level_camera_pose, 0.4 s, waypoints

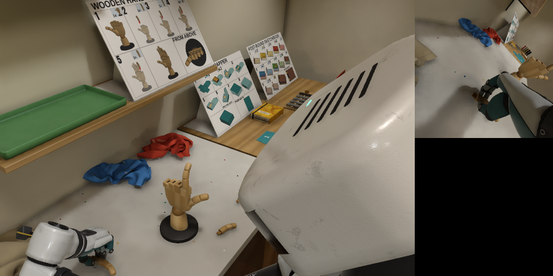R -285 724 618, 6 100 6, 32 -7 94, 11, tips 15 36 123, 24 62 125, 6 62 124, -10 43 56, -22 42 51. Base. Camera 761, 0 50 87, 100 0 0
R429681405506600506532493594011t500500500i500500500m500500500r500500500l500500500 B500500500

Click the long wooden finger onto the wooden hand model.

R422670404494600498489502599000t502524490i498485495m500488495
